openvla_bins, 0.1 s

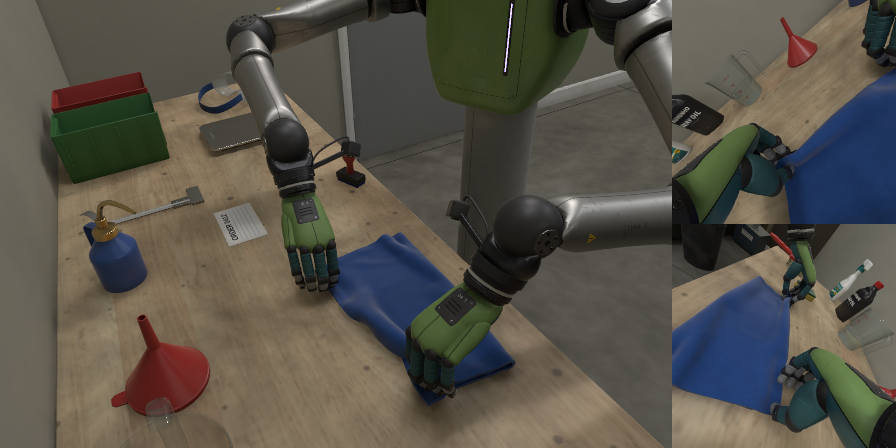R -19 81 856, 9 81 57, 27 54 -80, 29, tips 15 24 124, 21 68 125, 4 69 125, -12 70 121, -27 72 110. L 129 188 668, 9 81 58, 90 -32 30, 0, tips 19 -43 122, 24 -58 126, 4 -55 124, -12 -51 122, -27 -53 109. Camera 1476, -9 -81 -58

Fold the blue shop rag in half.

128 128 128 128 128 128 38 129 134 126 128 125 127 128 126 128 128 127 128 128 128 128 128 128 128 128 128 128 0 128 128 128 128 128 128 128 128 128 128 128 128 128 128 128
